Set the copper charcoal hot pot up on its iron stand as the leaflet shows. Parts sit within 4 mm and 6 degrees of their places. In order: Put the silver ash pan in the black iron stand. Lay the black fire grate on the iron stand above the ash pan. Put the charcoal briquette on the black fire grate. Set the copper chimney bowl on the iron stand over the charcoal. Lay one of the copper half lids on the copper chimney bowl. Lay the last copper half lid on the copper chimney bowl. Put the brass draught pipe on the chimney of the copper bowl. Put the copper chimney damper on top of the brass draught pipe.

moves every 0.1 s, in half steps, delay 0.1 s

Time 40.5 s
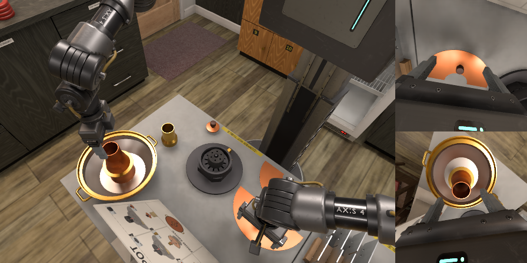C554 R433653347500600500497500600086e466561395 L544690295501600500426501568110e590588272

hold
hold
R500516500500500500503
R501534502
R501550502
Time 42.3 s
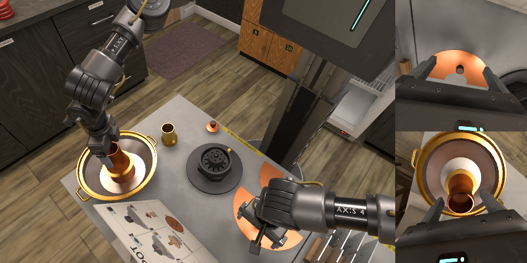C554 R433667347500600500497500600076e469572392 L544690295501600500426501568110e590588272

R501498502500500500470
hold
R501500502
R501490502
R501472502
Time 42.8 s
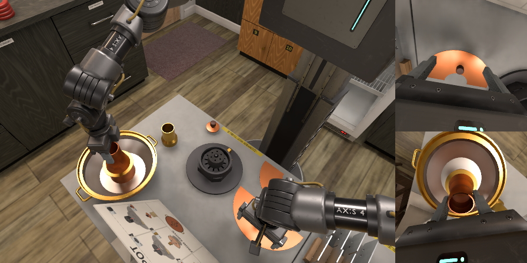C554 R432666347500600500497500600054e469572392 L544690295501600500426501568110e590588272

R500454500
R498440496
R501448497
R503460501
R504476500500500500500
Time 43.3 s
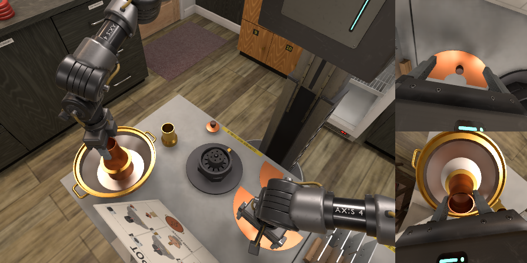C554 R432659347500600500497500600054e466565395 L544690295501600500426501568110e590588272

hold
hold
hold
L503498501
R503488501
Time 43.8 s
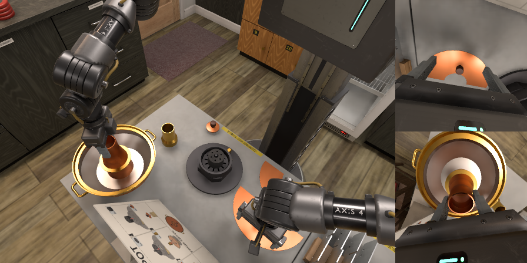C554 R432658347500600500497500600054e466565394 L544690295501600500426501568110e590588272

R503486501
hold
hold
hold
hold
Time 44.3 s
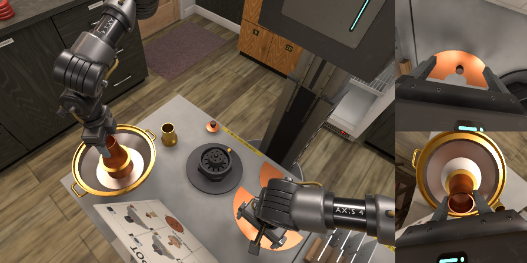C554 R433657347500600500497500600054e466564395 L544690295501600500426501568110e590588272

R511480504500492500500
R521468507500482500500
R539456512500472500500
R557456517500466500500e469448546 Le501500502
R571458519499462498500e471446545
R579462519499458498500e479450539
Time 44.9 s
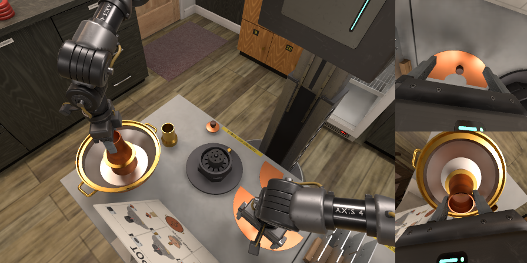C554 R440651350499600500478499598054e460555403 L544690295501600500426501568110e590588272

R579468517499458498500
R578470513499458498500
R574470511499460498500
R573472509499460498500
R570472506500460500500
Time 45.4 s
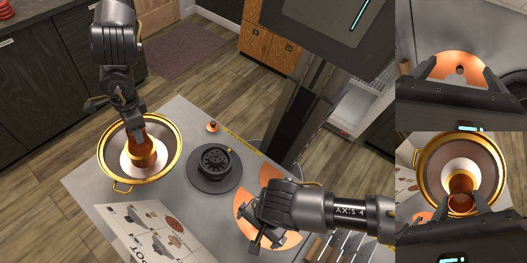C554 R458646353500600499446501584054e458548408 L544690295501600500426501568110e590588272

R567474505500458500500
R569474504502458499500
R569476504500458500500
R571476503500460500500
R570476502500460500500e514478480
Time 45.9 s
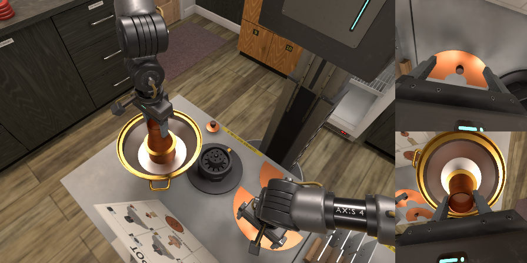C554 R473642354500600500420500560054e460543406 L544690295501600500426501568110e590588272

R569478500500460500500e520478472
R571480499500458500500e520478472
R576480501499458498500e522484472
R581476503499458498500e524480471
R586474503500460500500e531478463
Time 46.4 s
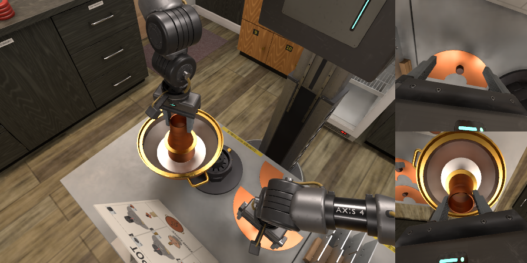C554 R490639354500600500404500529054e464539399 L544690295501600500426501568110e590588272

R588472502500460500500e537478457
R589474501500462500500e539478457
R588476502499468498500e542482457
R573484500499480498500e537488462
R554492500e528500471
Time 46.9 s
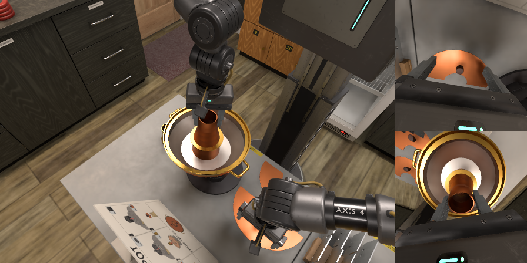C554 R510634354500600500400500499054e472535390 L544690295501600500426501568110e590588272

R530504501500498500500e515508481
R514508502e508510489
R503504501e507508492
Re504496498
R501492502
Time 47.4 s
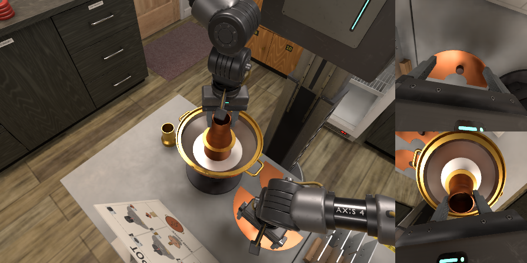C554 R516637353500600500400500497054e474537387 L544690295501600500426501568110e590588272

hold
hold
hold
hold
R498494501
hold
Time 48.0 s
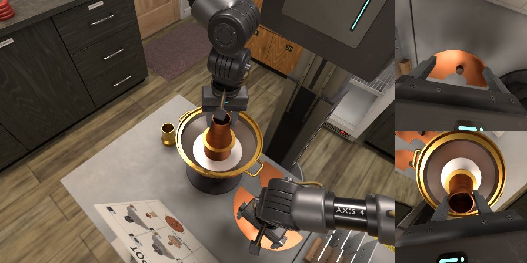C554 R516637354500600500400500497054e474537387 L544690295501600500426501568110e590588272

R501494502
hold
hold
R501504502
R500518500
R498530501501502502500
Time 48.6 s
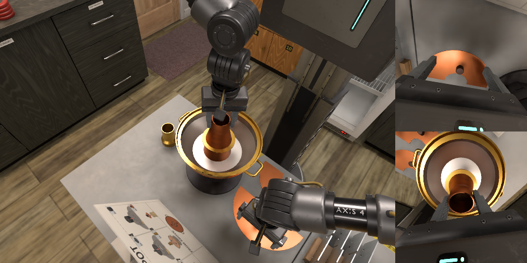C554 R515638354500600500400500497054e474539387 L544690295501600500426501568110e590588272

R500530500
R500530500
R501532502
R501530502
R503524501
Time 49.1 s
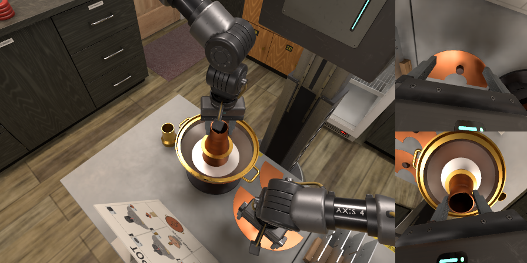C554 R515648353500600500400500498054e474547385 L544690295501600500426501568110e590588272

R503518501
R503512501
hold
R503500501
hold
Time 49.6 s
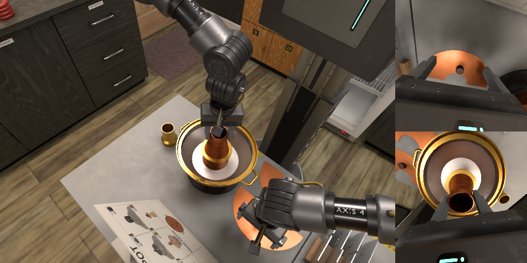C554 R515652353500600500400500498054e474550384 L544690295501600500426501568110e590588272

hold
R503508501500500500530 L500500500500500500460
L500498500500500500460
L500500500500500500460
L500500500500500500460
L500500500500500500461
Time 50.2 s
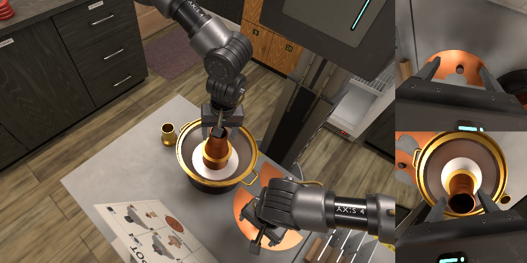C554 R515653353500600500400500498084e475551384 L544690295501600500426501568079e590588272

hold
hold
hold
R500486500 L505498506
R498464501 L515498517
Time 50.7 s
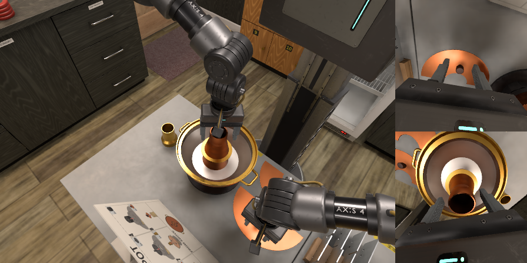C554 R515652353500600500400500498084e475550384 L544690295501600500426501568054e590588272

R495446504e496450511 L522498527
R492438511500496500500 L525500532500502500500
R481446525500492500500 L520500528
R461462543500486500500 L513504518
R441490558500482500500 L504504509
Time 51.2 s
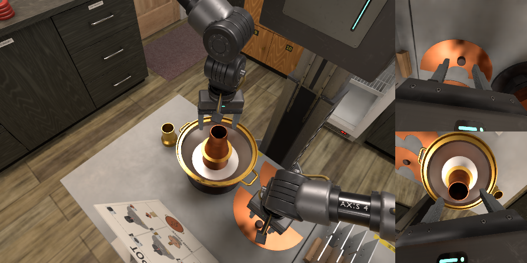C554 R512640358500600500400500493084e471539390 L549690301501600500427501568054e592589272

R424516564500478500500
R414540562502476499500
R410554557502478499500e448534576
R411560550500478500500e456536573
R414560547500480500500
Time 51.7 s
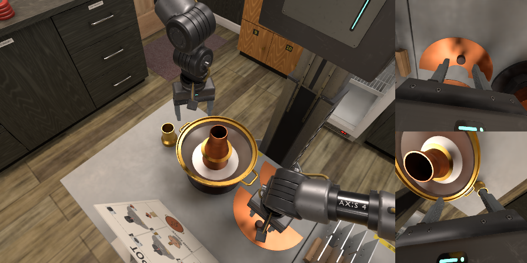C554 R492649371500600500403500475084e458545408 L549691301501600500427501568054e592590272

R416562546500480500500e462552577
R419566548500482500500e465564579
R427572547498486501500e473566571 Le500498500
R443574539e483568557
R462570527e492568539
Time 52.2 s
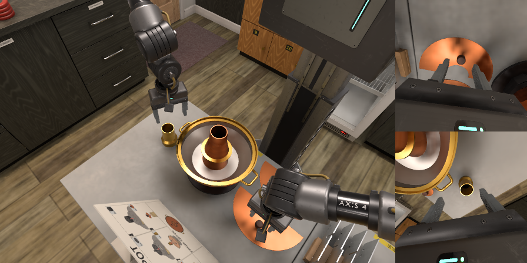C554 R474665382500600500407500463084e451558425 L549690301501600500427501568054e592589272

R481560516e498558523
R492544506
R499532503
R501520502
hold
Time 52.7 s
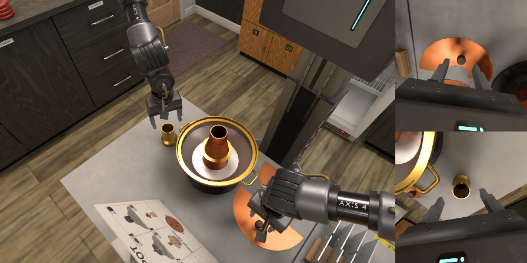C554 R472676384500600500407500463084e451568427 L549691301501600500427501568054e592590272

hold
hold
L502524499
L502546499
L503556501
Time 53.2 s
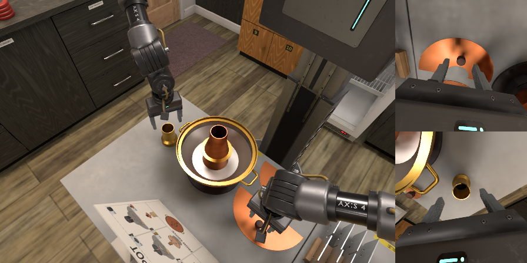C554 R472676384500600500407500463084e451568427 L549695301501600500427501568054e592592273

L500546500
L501528502
hold
L501502502
hold
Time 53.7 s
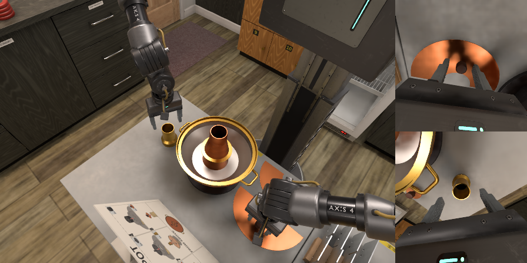C554 R472676384500600500407500463084e451568427 L549701301501600500427501568054e592596275

hold
L500500500500500500460
L500498500500500500460
L500498500500500500460
L500498500501500502465
hold
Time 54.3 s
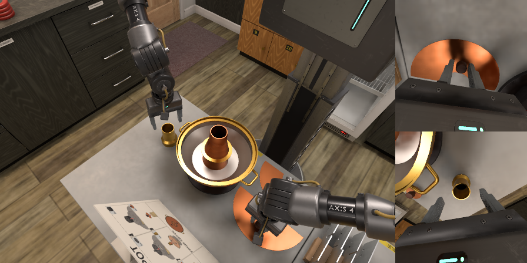C554 R472676384500600500407500463084e451568427 L549701302501600500427500568024e592596275

hold
L500490500
L498472501
L497456499500500500500
L500452500e496466487
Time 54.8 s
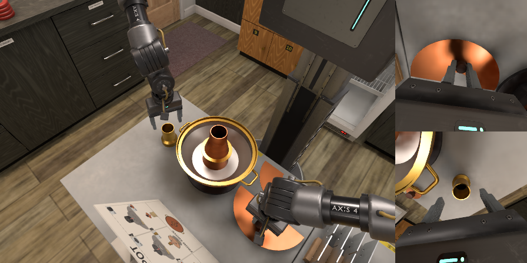C554 R472676384500600500407500463084e451568427 L549697301500600500427500568023e592594274

L501460497
L502478499
hold
hold
hold
L490478489
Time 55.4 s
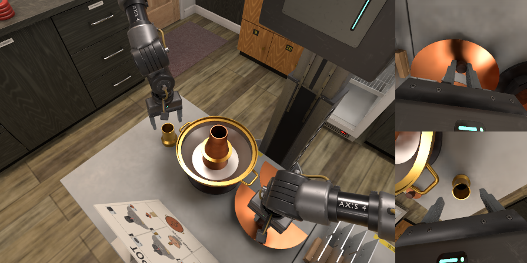C554 R472676384500600500407500463084e451568427 L549692301500600500427500568023e592590272

L476458474
L454442451
L438442437
L425438428
L419436430
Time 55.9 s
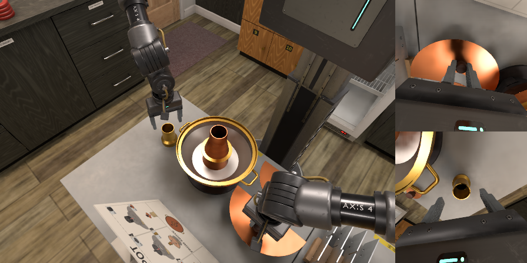C554 R472676384500600500407500463084e451568427 L540682292500600500427500568023e587581271

L418428442
L416420456
L421416488
L425418519e434438533
L432430556e434440539
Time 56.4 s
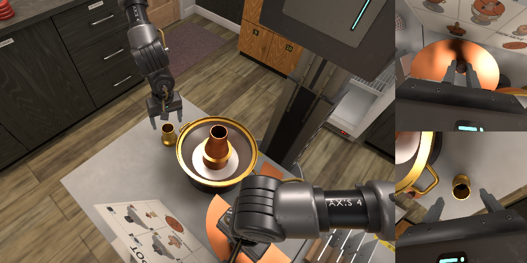C554 R472676384500600500407500463084e451568427 L521664282500600500427500568023e574569276

L437444580e432446547
L438466597e432462558
L436480602500498500500
L437494609
L444500614
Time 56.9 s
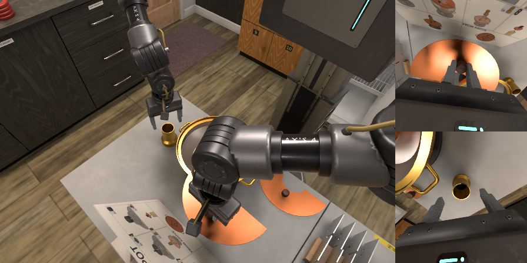C554 R472676384500600500407500463084e451568427 L506654302500600500426501568023e558561290

L457506617e443502575
L470504617e446494571
L492504615e463498556
L513506605e476504538
L526512581e488510521
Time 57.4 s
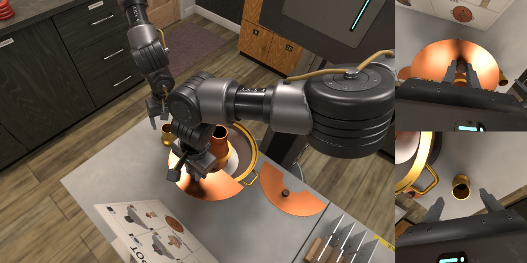C554 R472676384500600500407500463084e451568427 L498656329501600499426501567023e547562305

L525516555e495516512
L517518530
L509518513
hold
hold
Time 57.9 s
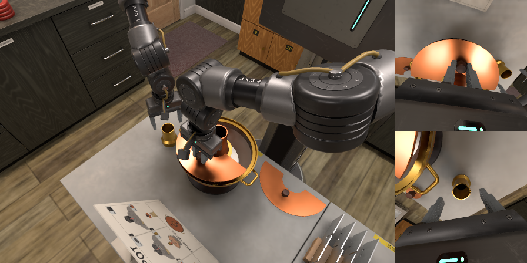C554 R472676384500600500407500463084e451568427 L502660339500600500426500568023e546565307

hold
hold
L504510505
L509520509
L509526509
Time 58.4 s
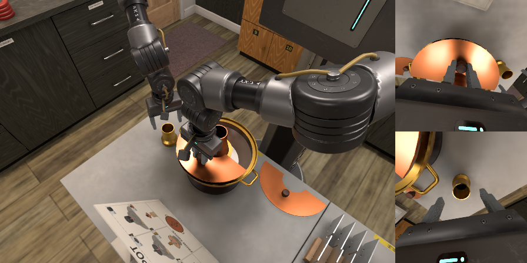C554 R472676384500600500407500463084e451568427 L503662340500600500426500568023e546567307

L507522505
L504520503
L503518501
hold
hold
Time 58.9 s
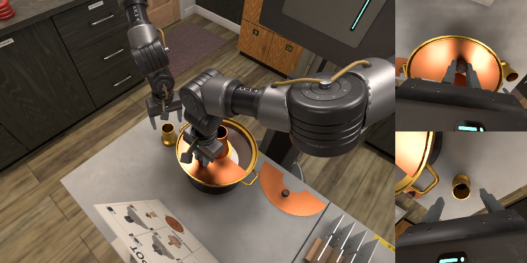C554 R472676384500600500407500463084e451568427 L504666340500600500426500568023e546570308

L501504502500500500531
hold
hold
hold
L500500500
hold
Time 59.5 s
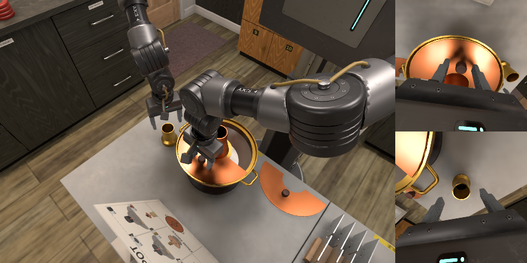C554 R472676384500600500407500463084e451568427 L504667341500600500426500568054e546570308

L502496499
L500474500
L501452497
L513440491
L532446480500496500500
L559464467500490500500e534462441
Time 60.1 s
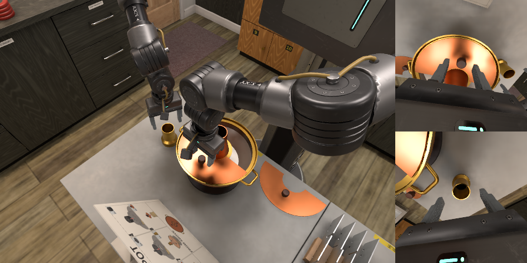C554 R472676384500600500407500463084e451568427 L505659340500600500426500567054e548564303

L584484454500484500500e547466428
L604500454499482498500e555480426
L614508460502480499500e563502425
L619514471502478499500e564510431
L621522479502478499500e562524441
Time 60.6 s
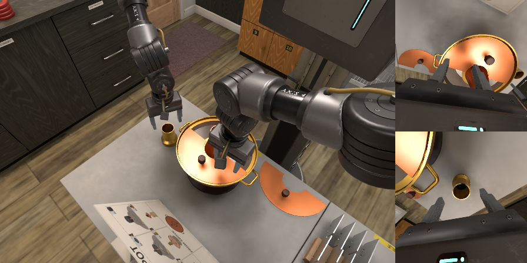C554 R472676384500600500407500463084e451568427 L526656330500600500418500557054e562561286

L619528484499478498500
L616538488499478498500
L615550490499478498500
L613558494502480499500
L604568498502482499500
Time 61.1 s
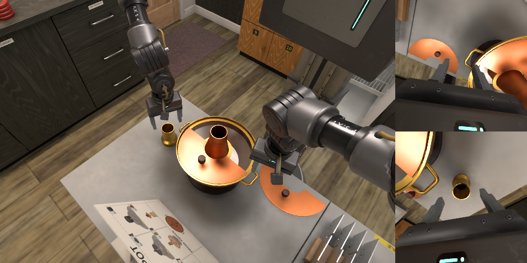C554 R472676384500600500407500463084e451568427 L554665327500600500409500541054e576571276

L594576501500484500500
L579582502
R500500500 L562582503
L538572501
L522556500
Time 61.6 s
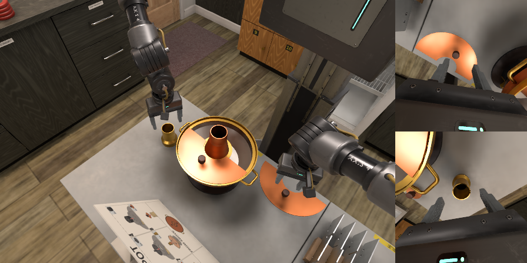C554 R472676384500600500407500463084e451568427 L574683327500600500405500533054e589589274

L506538499
L502526499
L500512500
L500504500
hold
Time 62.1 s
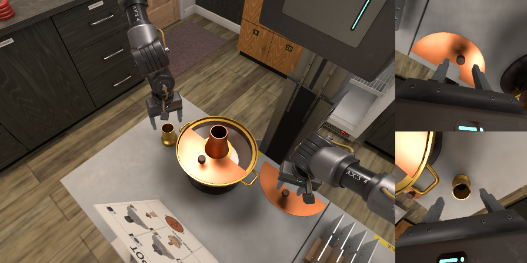C554 R472676384500600500407500463084e451568427 L575691327500600500405500533054e592593274

hold
hold
L500514500
L502528499
L503540501
L502540499
